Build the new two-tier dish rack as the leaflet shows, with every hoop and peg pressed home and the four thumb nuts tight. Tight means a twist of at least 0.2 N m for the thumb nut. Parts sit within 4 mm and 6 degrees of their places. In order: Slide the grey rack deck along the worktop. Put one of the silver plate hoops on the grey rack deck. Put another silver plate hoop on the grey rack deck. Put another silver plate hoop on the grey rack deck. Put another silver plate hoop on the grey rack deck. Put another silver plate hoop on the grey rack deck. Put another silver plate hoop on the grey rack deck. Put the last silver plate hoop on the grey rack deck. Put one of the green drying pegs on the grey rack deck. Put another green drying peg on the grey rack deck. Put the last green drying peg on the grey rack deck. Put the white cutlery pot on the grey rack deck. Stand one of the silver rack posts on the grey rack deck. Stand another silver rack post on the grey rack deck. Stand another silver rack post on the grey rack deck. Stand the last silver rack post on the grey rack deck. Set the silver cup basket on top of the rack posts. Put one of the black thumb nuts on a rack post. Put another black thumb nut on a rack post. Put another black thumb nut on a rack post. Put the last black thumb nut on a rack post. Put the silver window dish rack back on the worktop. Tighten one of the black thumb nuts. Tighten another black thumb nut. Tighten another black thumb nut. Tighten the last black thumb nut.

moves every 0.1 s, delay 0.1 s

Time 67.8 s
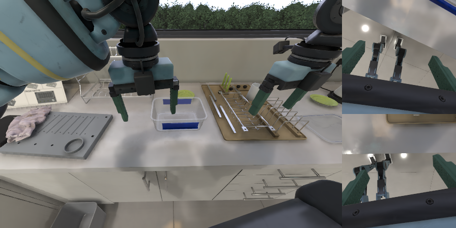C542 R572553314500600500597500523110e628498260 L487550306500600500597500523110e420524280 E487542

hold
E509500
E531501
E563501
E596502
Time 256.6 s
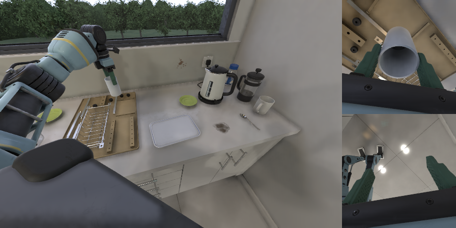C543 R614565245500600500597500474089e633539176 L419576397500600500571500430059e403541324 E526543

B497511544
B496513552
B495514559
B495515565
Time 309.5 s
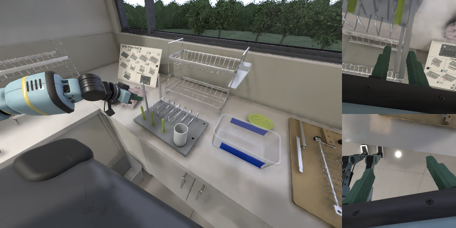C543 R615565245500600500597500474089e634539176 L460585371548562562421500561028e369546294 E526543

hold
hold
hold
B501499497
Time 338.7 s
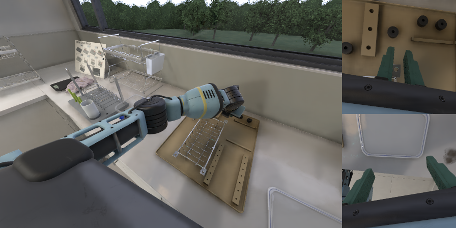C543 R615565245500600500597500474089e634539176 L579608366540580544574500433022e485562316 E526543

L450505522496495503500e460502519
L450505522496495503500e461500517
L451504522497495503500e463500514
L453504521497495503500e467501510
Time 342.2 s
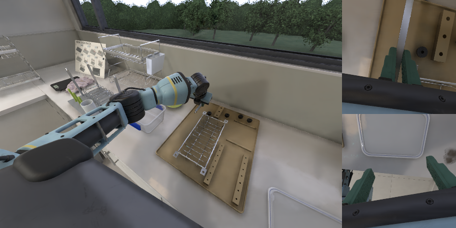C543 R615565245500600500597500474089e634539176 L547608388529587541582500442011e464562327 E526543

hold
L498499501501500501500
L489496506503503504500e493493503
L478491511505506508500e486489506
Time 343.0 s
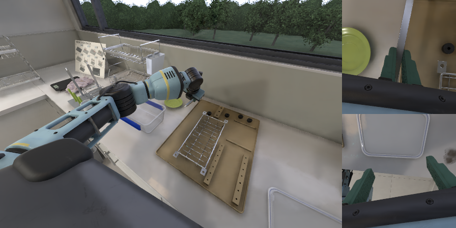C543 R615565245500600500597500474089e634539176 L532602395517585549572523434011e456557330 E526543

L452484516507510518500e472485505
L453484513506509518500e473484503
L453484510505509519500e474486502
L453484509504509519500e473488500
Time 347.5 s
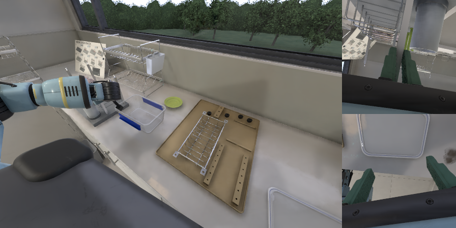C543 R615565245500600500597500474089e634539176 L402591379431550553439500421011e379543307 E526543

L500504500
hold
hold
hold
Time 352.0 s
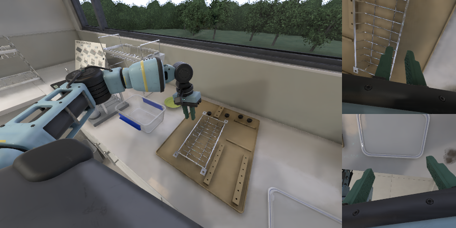C543 R615565245500600500597500474089e634539176 L524597347524596484421529554022e437546332 E526543

hold
hold
L502511498
L505521497e505506500
L507526496499500501500
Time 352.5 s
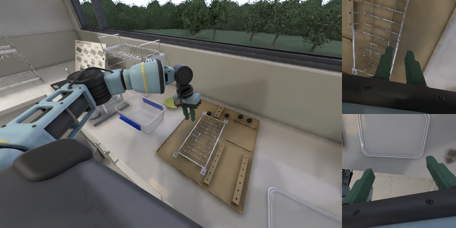C543 R615565245500600500597500474089e634539176 L524601346524596484421529554022e437547332 E526543

L508525496
L507527495500499500500
L506525496
L505521496
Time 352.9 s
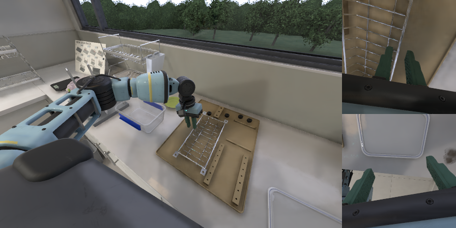C543 R615565245500600500597500474089e634539176 L528612344524596483421529553022e441552332 E526543

L505518497
L504517497
L503515497
L502509498
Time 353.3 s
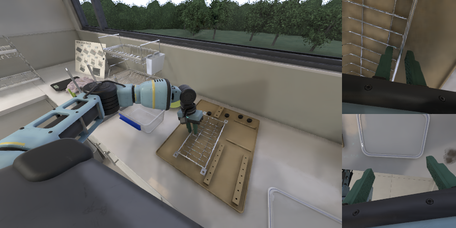C543 R615565245500600500597500474089e634539176 L530620343524596483421529553022e443557331 E526543

L501503499
hold
L500500500500500500478
hold
hold
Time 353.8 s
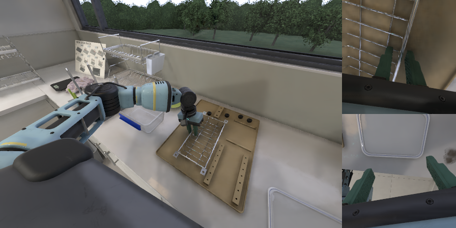C543 R615565245500600500597500474089e634539176 L530622343524596483421529553017e443558331 E526543

hold
hold
hold
L500489500e499491502
L499478500
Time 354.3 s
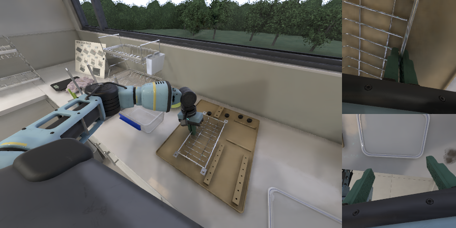C543 R615565245500600500597500474089e634539176 L530622342524596484421529554005e443558331 E526543

L500472500
L500474500
L500483500
hold
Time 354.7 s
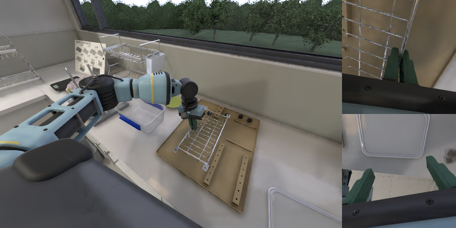C543 R615564245500600500597500474089e634539176 L530610342524596484421529553005e442552332 E526543

hold
hold
B500502500
B501509501
B503517503
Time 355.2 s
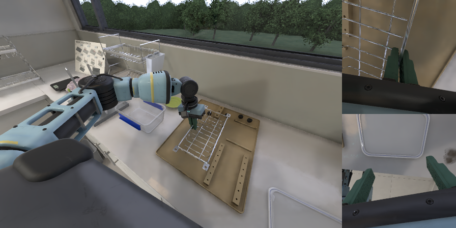C543 R614564245500600500597500474089e634539176 L529610342523596484420529553005e442552332 E526543

B504524504
L498500502499500499500 B504527504
B504527504
B503524504
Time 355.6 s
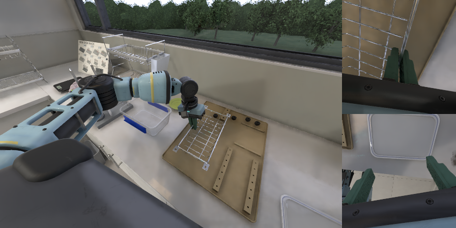C543 R615564245500600500597500474089e634539176 L530610342524596483420529553005e442552331 E526543

B502518503
B501510502
hold
hold
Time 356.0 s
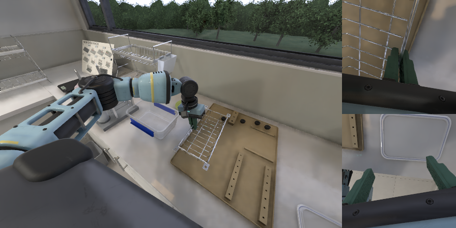C543 R615564244500600500597500474089e634539176 L530610342524596483421529553005e443552331 E527543

hold
hold
hold
hold
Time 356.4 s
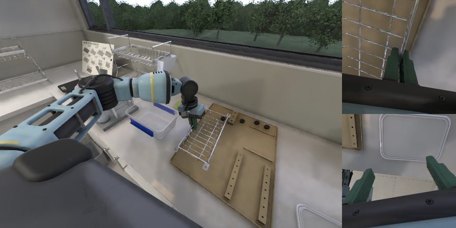C543 R614564245500600500597500474089e634539176 L530610342524596483421529553005e442552332 E526543

hold
hold
L489487503500497500500
L478474508500493500500
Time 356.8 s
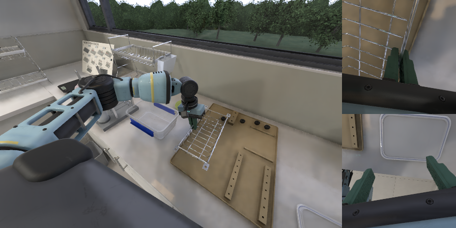C543 R614564245500600500597500474089e634539176 L530610342524596483421529553005e442552332 E526543

L469461512500491500500
L463455513499489501500
L460450515500488501500e464475495
L459449516500488501500e466473493
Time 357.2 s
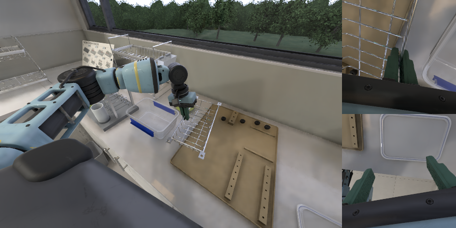C543 R615564245500600500597500474089e634539176 L517595347524596487414528542005e430545332 E526543

L460448516500487501500
L459448517500487501500
L460448518500488501500
L460449518500488501500
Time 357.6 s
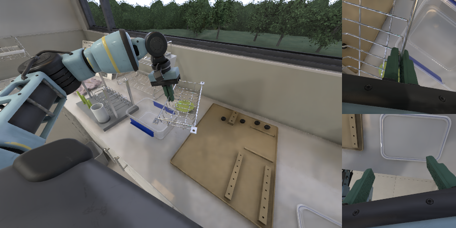C543 R615564245500600500597500474089e634539176 L499572354525597492407526525005e416535328 E526543

L460449517500487501500e483479490
L459449516500487501500e486477489
L459450516500488501500
L458453516500487501500
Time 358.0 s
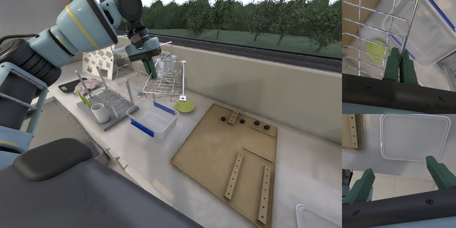C543 R615565245500600500597500474089e634539176 L481551362524597497403524506005e409526324 E526543

L458451517501487501500
L456454517501487501500e497475490
L454466519501486501500e493478487
L451481520501485500500
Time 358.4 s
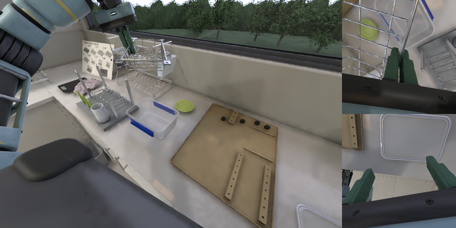C543 R615565245500600500597500474089e634539176 L462530369522598502403522487005e406517320 E526543

L449493521501484500500
L447499522501484499500
L448504521501485499500
L449509519501485499500e486505493
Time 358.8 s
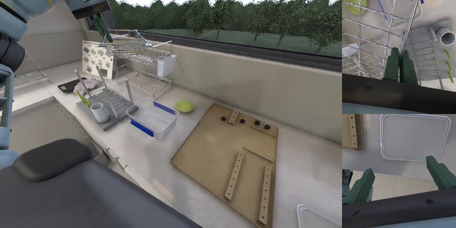C543 R615564245500600500597500474089e634539176 L436525379521597508410522462005e400516316 E526543

L451520519502485499500e482510493
L451532520502485498500e479517492
L452540520501485498500
L453541519501485498500
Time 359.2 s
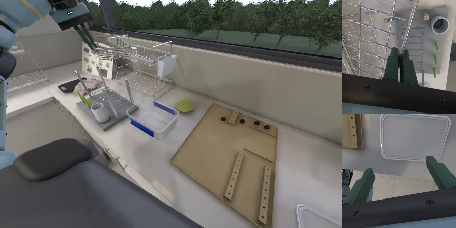C543 R615565245500600500597500474089e634539176 L417534387520597514420524445005e394520314 E526543

L455541518502486498500
L457541517502486498500
L466541513501489499500
L476541508501493499500
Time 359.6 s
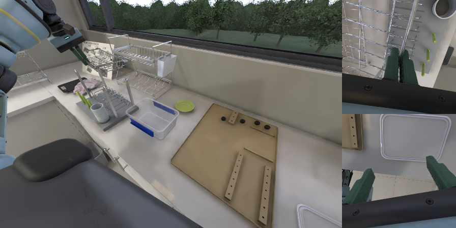C543 R615564245500600500597500474089e634539176 L397553395519596520435527429005e389528313 E526543

L488537505501496499500
L496530502
L501516500
L501504500
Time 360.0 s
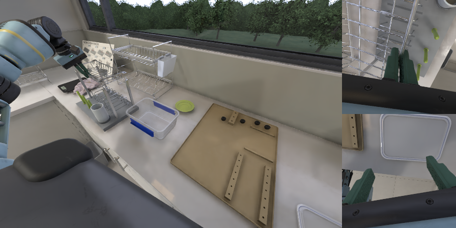C543 R615564245500600500597500474089e634539176 L390571397518596521441528424005e385536311 E526543

L501499500
L500499500501500500500
hold
hold
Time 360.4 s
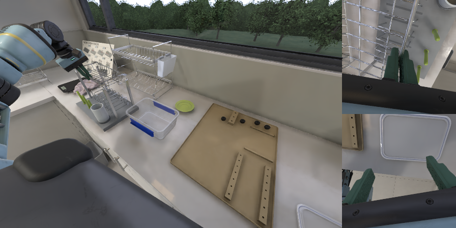C543 R615564245500600500597500474089e634539176 L390571398518596522441528425005e384536311 E526543

hold
hold
L501498499
hold
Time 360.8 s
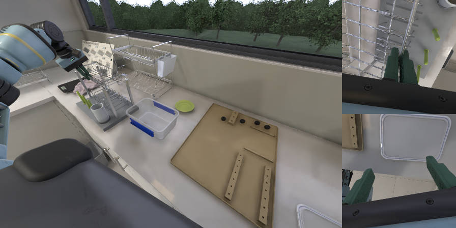C543 R615564245500600500597500474089e634539176 L390571397518596522441528425005e384536311 E526543

hold
hold
L499503500
L497506500501500499500
